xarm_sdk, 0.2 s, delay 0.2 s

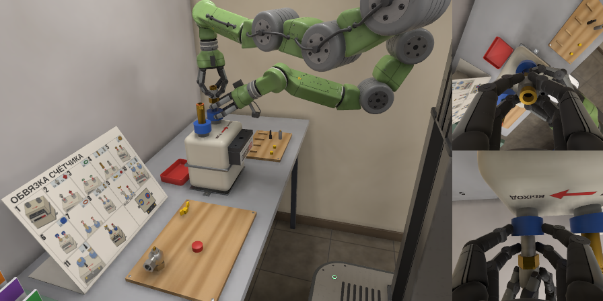R 602 -124 959, 88 0 -48, 1 100 2, 43, tips 19 -29 145, 18 29 145, -18 17 147, -18 -17 143. L 611 -122 1019, 0 1 -100, -82 -58 0, 4, tips 22 7 144, 18 -13 146, -18 -10 145, -18 11 145. Base. Camera 147 891 1370, 35 -81 -46, -93 -36 -7
right.set_servo_cartesian([601.6, -123.5, 959.1, 178.0, 61.3, 177.5])
right.set_gripper_position(287)
right.move_thumb(18.6, -29.2, 145.3)
right.move_index(18.4, 29.4, 145.4)
right.move_middle(-18.4, 17.5, 146.6)
right.move_ring(-18.4, -17.0, 143.4)
left.set_servo_cartesian([611.5, -122.0, 1019.5, -179.8, 0.3, -54.7])
left.set_gripper_position(25)
left.move_thumb(21.6, 6.9, 143.8)
left.move_index(18.4, -12.8, 145.6)
left.move_middle(-18.4, -9.9, 144.8)
left.move_ring(-18.4, 11.4, 145.3)
base.move(0.0, 0.0, 0.0)

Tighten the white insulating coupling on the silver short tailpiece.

right.set_servo_cartesian([601.6, -124.4, 959.0, 178.5, 61.8, 178.2])
right.set_gripper_position(190)
right.move_thumb(18.2, 3.3, 131.5)
right.move_index(17.4, -17.6, 121.4)
right.move_middle(-19.4, -23.6, 118.6)
right.move_ring(-19.4, 14.5, 127.6)
left.set_servo_cartesian([611.7, -121.9, 1020.6, -180.0, 0.3, -54.0])
left.set_gripper_position(99)
left.move_thumb(19.7, 19.8, 146.4)
left.move_index(18.4, -19.2, 146.1)
left.move_middle(-18.4, -19.3, 146.3)
left.move_ring(-18.4, 19.1, 145.8)
base.move(-0.2, -0.1, 0.0)
